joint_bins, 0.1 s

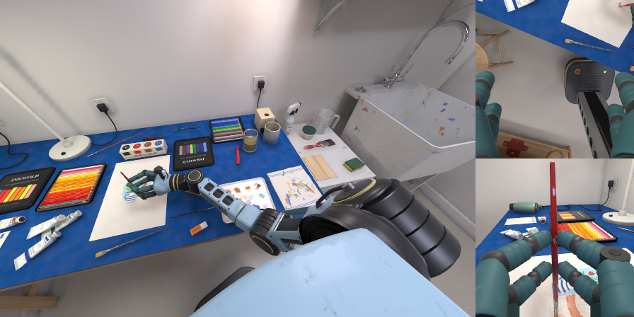R joints 18 -7 -17 70 90 -41 -2, 579 92 118, 50 86 -1, 86 -50 0, 3, tips 19 -10 131, 19 9 131, -19 10 131, -19 -10 131. L joints 120 57 -90 87 105 -115 123, 465 329 404, 0 0 -100, 0 -100 0, 112, tips 19 66 131, 19 -66 131, -19 -66 131, -19 66 131. Torso joints 656. Base. Head -34 49. Camera 118 -42 613, 54 -37 -75, -56 -83 0

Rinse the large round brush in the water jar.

126 129 128 130 128 128 129 0 128 128 128 128 128 128 128 128 128 128 128 128 128 128 128 128 128 128 128 255 128 128 128 128 128 128 128 128 128 128 128 128 128 128 128 128 128 128
